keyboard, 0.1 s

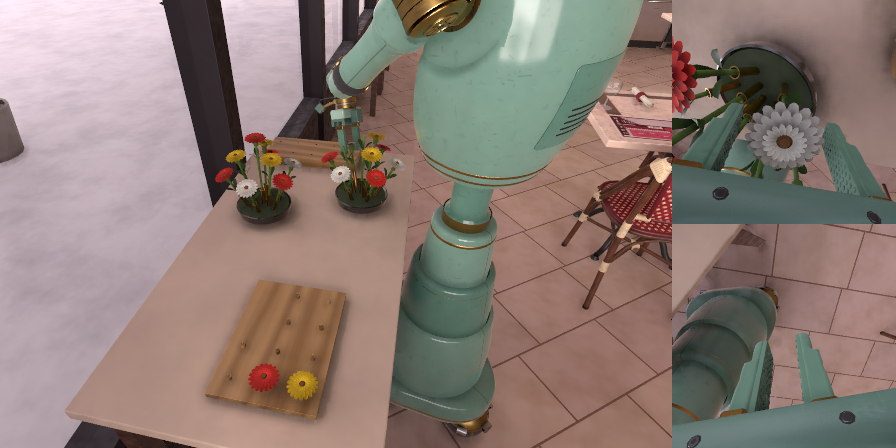R 409 547 1249, 0 100 0, 69 0 73, 22. L 46 614 1121, 14 90 -40, 54 28 80, 69. Base. Camera 1551, 0 63 77, 100 0 0

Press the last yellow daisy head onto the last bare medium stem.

L> a1 w1
